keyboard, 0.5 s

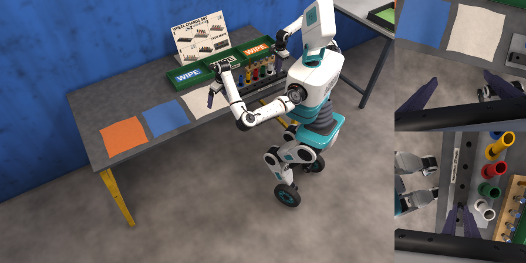R 428 1354 1681, 0 100 0, -47 0 89, 16. L 10 1245 1310, -16 98 13, 64 0 76, 128. Base. Camera 2264, -6 76 65, 100 8 0

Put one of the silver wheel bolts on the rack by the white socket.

R> f10 x16
